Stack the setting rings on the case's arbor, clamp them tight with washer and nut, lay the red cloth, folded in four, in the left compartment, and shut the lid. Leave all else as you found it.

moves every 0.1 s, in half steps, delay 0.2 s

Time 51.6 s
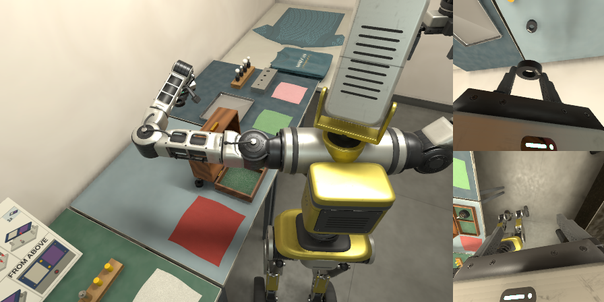C547 R648607441500600500600500492110e670575377 L442661481472586543416500445048e436628390

hold
hold
hold
hold
L503498503500502500500 B500500501
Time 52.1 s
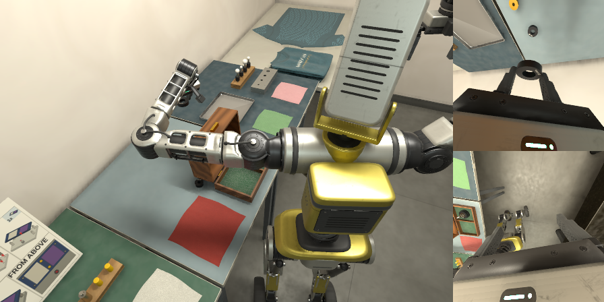C547 R648607441500600500600500492110e670575377 L445660479472586542416500445048e436628390

R498500502 L505498503 B500500504
R495500505500498500500 L505500503 B500500506
R494500507 L507500506500502500500 B500500508
R495500505500498500500 L510500510 B500500511
R495500505500498500500 L513498513500504500500 B500500513
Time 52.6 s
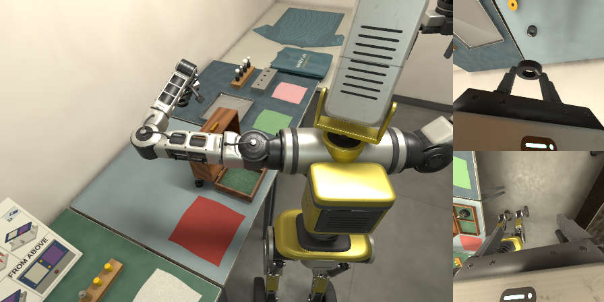C547 R646607443500600500600500494110e670575379 L444660478472586542416500445048e436628389

R494500507500498500500 L515498516 B500500515
R495500505500498500500 L520500521500504500500 B500500517
R495500505 L523500524500506500500e507486522 B500500519
R495500505500498500500 L527498527500508500500e505486524 B500500520
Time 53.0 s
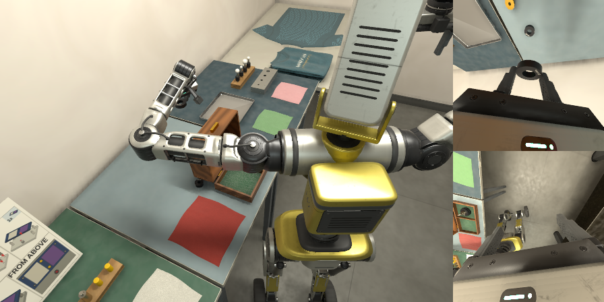C547 R641607448500600500600500500110e668574384 L442660476471586541417500444048e436627387

R495500503 L528496529502508500500e506486526 B500500521
L532502530500508500500 B500500522
R498500502 L533498534500508500500 B500500522
R498500502 L535498537500508500500 B500500523
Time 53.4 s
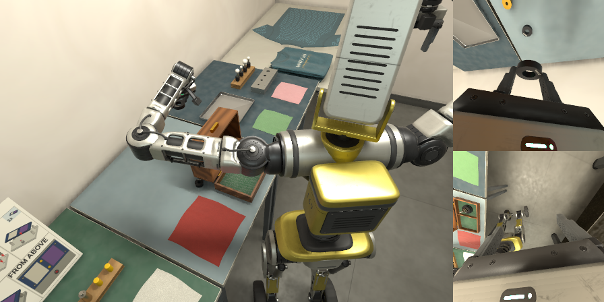C547 R634607453500600500600500507110e666574392 L441660475471586541418500443048e435624385

L537498537502508500500 B500500523
L535500535502508500500 B500500523
L535500537500510500500 B500500522
L537498537500510500500 B500500521
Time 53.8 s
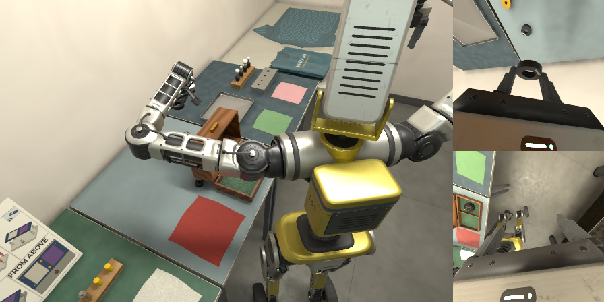C547 R628607458500600500599500514110e663574399 L441660474471586541418500442048e435621383

R502500500 L537498537500508500500 B500500520
R504500499 L533498534500508500500 B500500519
R505500497 L532498532500508500500e512486529 B500500517
R505500497 L530498530502508500500 B500500516
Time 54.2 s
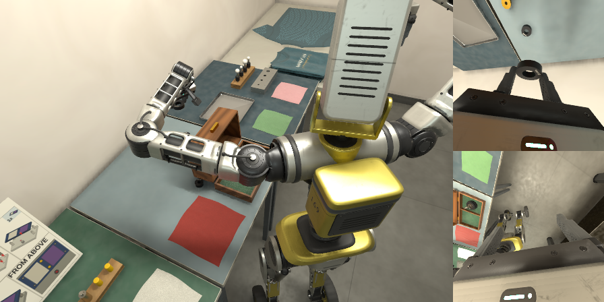C547 R621607462500600500598500521110e660574405 L441660475471586541418500443048e436619383

R505500497500502500500 L528498529500506500500 B500500514
R505500497 L525500526500506500500 B500500511
R507500495500502500500 L521500523500506500500 B500500509
R509500496 L518498519 B500500507
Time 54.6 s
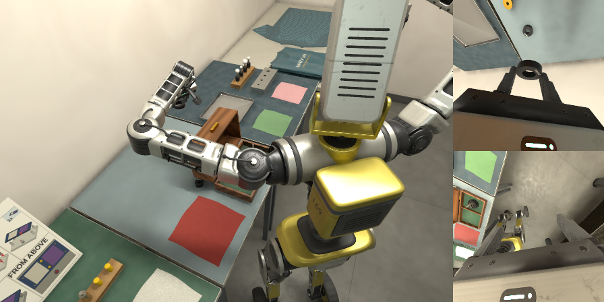C547 R617607464500600500597500525110e658574410 L442660476471586541418500443048e438617384

R507500495500502500500 L515498514500504500500 B500500505
R507500495 L512498511
R507500495500502500500 L510498509500502500500
R507500497 L508498508500502500500
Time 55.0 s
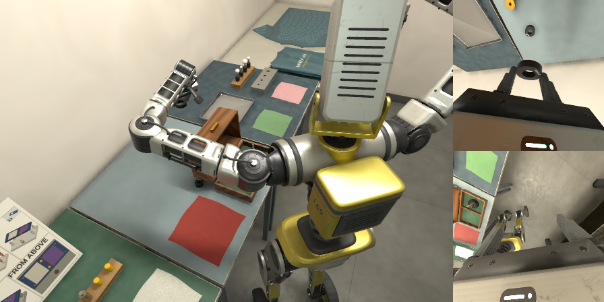C547 R616607464500600500597500525110e658575411 L443660477472586542417500445048e439617385

R507500497500502500500 L505500505
R502500498
hold
hold
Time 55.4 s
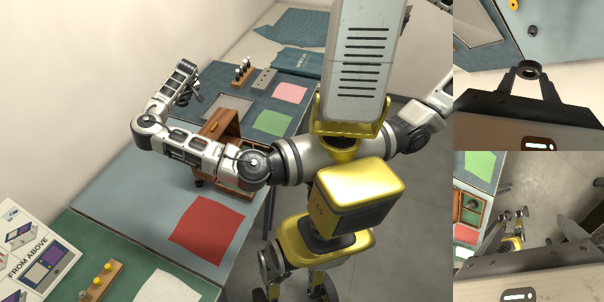C547 R618607464500600500597500524110e659575410 L445660479472586542416500445048e439616387

L521494488500502500500
L542488477
L561484467500504500500
L574486462500504500500
L579490459500504500500
